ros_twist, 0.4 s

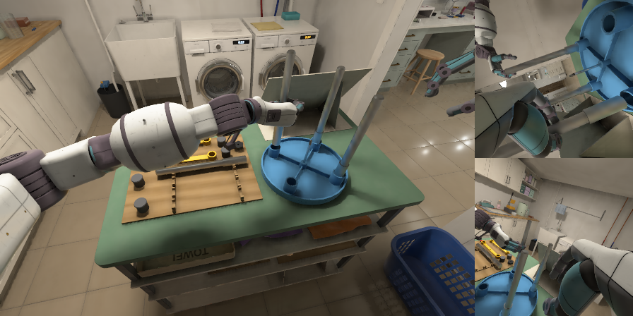R 698 -434 352, 11 38 -92, 75 57 33, 41, tips 21 27 153, 30 88 155, 6 89 154. L 807 -74 243, 95 -16 -27, 16 99 -1, 18, tips 21 -39 153, 30 -77 154, 6 -77 155. Base. Head 6 46. Camera 199 8 618, 69 7 -72, 10 -99 0

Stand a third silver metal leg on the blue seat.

right_twist: {linear: {x: 0.000, y: 0.000, z: 0.000}, angular: {x: 0.00, y: 0.00, z: 0.00}}
right_gripper: {position: 0.041}
right_thumb: {thumb_x: 0.000, thumb_y: 0.000, thumb_z: 0.000}
right_index: {index_x: 0.000, index_y: 0.000, index_z: 0.000}
right_middle: {middle_x: 0.000, middle_y: 0.000, middle_z: 0.000}
left_twist: {linear: {x: -0.004, y: 0.001, z: -0.033}, angular: {x: 0.00, y: 0.00, z: 0.00}}
left_gripper: {position: 0.003}
left_thumb: {thumb_x: 0.000, thumb_y: 0.000, thumb_z: 0.000}
left_index: {index_x: 0.000, index_y: 0.000, index_z: 0.000}
left_middle: {middle_x: 0.000, middle_y: 0.000, middle_z: 0.000}
cmd_vel: {linear: {x: 0.000, y: 0.000}, angular: {z: 0.000}}
head: {pan: 0.00, tilt: 0.00}
